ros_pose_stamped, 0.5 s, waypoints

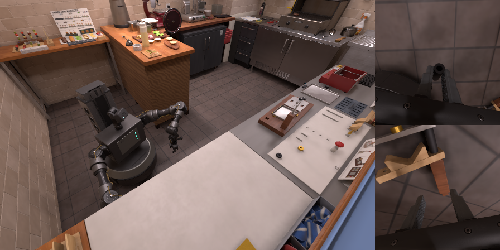R 648 -224 125, 34 13 -93, -35 94 0, 46. L 419 260 288, 0 0 -100, 82 -57 0, 17. Base. Camera 1041 -439 1580, -39 59 -71, 83 56 0
right_pose: {position: {x: 0.6476, y: -0.2235, z: 0.1248}, orientation: {x: -0.175, y: 0.967, z: 0.034, w: 0.184}}
right_gripper: {position: 0.0460}
left_pose: {position: {x: 0.4192, y: 0.2605, z: 0.2878}, orientation: {x: 0.887, y: 0.461, z: -0.001, w: 0.001}}
left_gripper: {position: 0.0167}
base: {forward: 0.0000, left: 0.0000, turn_left: 0.000}

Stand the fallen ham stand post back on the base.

right_pose: {position: {x: 0.6443, y: -0.2125, z: 0.0212}, orientation: {x: -0.184, y: 0.964, z: 0.036, w: 0.188}}
left_gripper: {position: 0.0000}
base: {forward: -0.0002, left: 0.0000, turn_left: 0.001}
